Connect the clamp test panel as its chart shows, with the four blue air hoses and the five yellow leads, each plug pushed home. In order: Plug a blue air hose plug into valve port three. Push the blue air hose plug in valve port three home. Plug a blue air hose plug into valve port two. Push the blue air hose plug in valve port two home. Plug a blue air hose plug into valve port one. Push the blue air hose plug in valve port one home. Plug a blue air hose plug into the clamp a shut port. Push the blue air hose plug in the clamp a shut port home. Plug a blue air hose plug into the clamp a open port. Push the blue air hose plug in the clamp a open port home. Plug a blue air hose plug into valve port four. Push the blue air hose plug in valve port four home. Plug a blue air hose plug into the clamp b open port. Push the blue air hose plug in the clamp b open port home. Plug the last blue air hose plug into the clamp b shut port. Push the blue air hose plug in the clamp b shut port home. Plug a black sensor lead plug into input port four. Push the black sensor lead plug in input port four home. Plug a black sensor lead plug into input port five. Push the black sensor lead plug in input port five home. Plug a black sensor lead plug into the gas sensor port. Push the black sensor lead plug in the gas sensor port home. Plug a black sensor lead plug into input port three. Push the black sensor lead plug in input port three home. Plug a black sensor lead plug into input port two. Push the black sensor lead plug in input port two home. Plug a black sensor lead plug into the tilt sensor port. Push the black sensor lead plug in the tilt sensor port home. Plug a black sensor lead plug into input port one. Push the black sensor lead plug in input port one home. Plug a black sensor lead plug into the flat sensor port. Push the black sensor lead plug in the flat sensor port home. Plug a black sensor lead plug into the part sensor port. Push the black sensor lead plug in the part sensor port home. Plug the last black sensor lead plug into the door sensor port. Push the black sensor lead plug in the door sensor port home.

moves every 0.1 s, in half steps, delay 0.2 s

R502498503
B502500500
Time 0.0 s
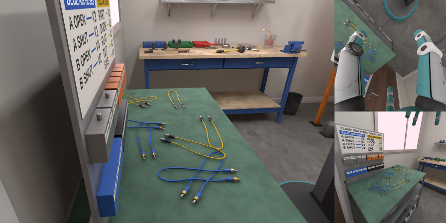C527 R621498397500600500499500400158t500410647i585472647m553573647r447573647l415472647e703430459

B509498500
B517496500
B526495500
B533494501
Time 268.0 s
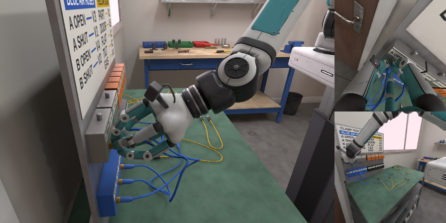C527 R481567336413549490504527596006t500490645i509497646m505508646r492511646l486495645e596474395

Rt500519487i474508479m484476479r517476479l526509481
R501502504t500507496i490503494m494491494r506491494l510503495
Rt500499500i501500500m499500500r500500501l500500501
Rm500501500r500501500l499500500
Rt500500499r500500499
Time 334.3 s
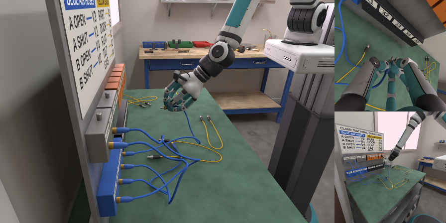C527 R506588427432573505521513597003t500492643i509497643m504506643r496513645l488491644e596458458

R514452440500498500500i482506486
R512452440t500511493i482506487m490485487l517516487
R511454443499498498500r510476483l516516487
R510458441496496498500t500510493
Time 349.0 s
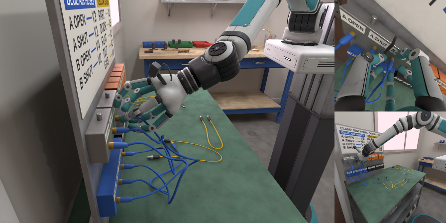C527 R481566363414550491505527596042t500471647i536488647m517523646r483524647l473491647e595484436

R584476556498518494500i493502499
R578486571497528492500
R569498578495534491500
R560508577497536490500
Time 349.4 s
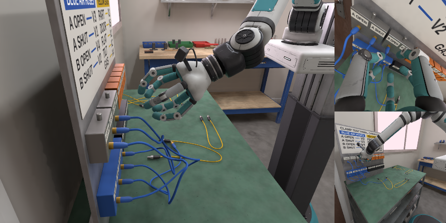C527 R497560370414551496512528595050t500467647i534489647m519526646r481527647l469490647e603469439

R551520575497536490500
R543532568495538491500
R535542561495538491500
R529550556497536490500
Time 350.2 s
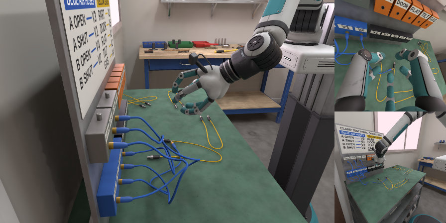C527 R516573400430563533561529574050t500467647i532489647m519526646r481527647l469490647e606465440

R511576530495536491500
R508582527495534491500
R504590522495534491500
R502592516495534491500
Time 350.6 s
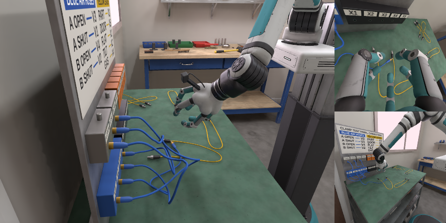C527 R519589408446569548580526553050t500467647i532489647m519526646r481527647l469490647e600476436

R501590512497528492500
R499578508496522495500
R498548507498512497500
R500518503499504498500
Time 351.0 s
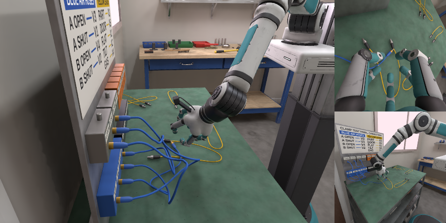C527 R519609411463573557592521531050t500467647i532489647m519526646r481527647l469490647e593495433

hold
R501496502498500501500
hold
hold
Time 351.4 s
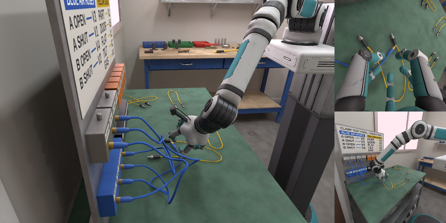C527 R519616412468574559595520526050t500467647i532489647m519526646r481527647l469490647e591502432

R502498503
hold
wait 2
R488508527500510500500
R474520554500520500500
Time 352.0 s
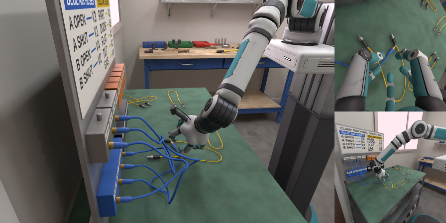C527 R519616412468574559594521526050t500467647i532489647m519526646r481527647l469490647e591502432

R468526563500524500500
R473526557500522500500
R480526543500516500500
R489528531501510502500
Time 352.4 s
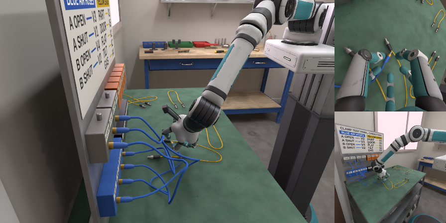C527 R513621422477574563597520512050t500467647i532489647m519526646r481527647l469490647e586507436

R495526519
R499522511
R499512506498500501500
R502504503
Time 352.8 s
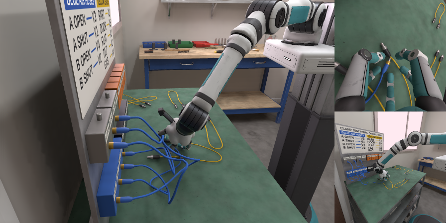C527 R511627428481574564598521506050t500467647i532489647m519526646r481527647l469490647e583514439

hold
hold
hold
R502498503
R504498505
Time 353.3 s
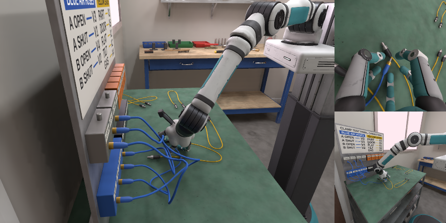C527 R511628428480574564598521506050t500467647i532489647m519526646r481527647l469490647e583516439

R504500505
R502502503t500502500i498501500m499499500r501498500l502500500
R502504503t500506500i495502500m497496500r503495500l505502500
R501506504t500509500i492503500m495494500r504492500l508503500
R501508504t500511500i490503500m494492500r505491500l510504500
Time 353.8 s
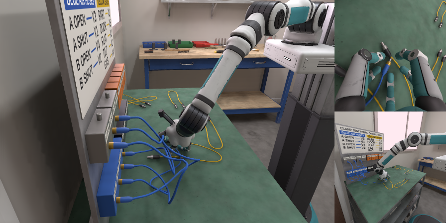C527 R511629428480574564598521505049t500467647i531490647m519526646r482526647l469490646e583516439

R502508503t500511500i489504500m493491500r506490500l510504500
R504506505t500511500i488504500m493490500r506490500l511504500
R504504505t500506500i489503500m493491500r502495500l509504500
Rt500506500i494502500m497496500r502494500l505503500
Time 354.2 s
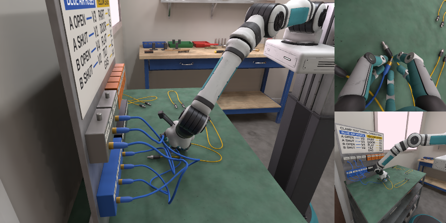C527 R511630428480574564598521505028t500479647i522493647m514519647r488518647l480492646e583517439

Rt500501499i498501499m499499499r500496499l502503499
Rt500507497i492503495m495494496r504489495l509506495
R502496503t500511494i485505491m491487491r509483490l516509490
R500480503t500515492i481506487m488483488r511479486l521511486
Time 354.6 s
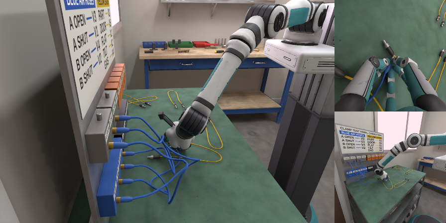C527 R511631428480574564598521506014t500487647i513496647m508512647r493515648l485492648e583518439

R500458503500500500500i482506488m489485488r510479486l520511486
R502436503t500508495i487504492m493490492r507483490l515510490
R504428502t500503499i494502497m497496498r503489495l508507495
R504452502t500502499i496501498m499498499r501490496l506507496
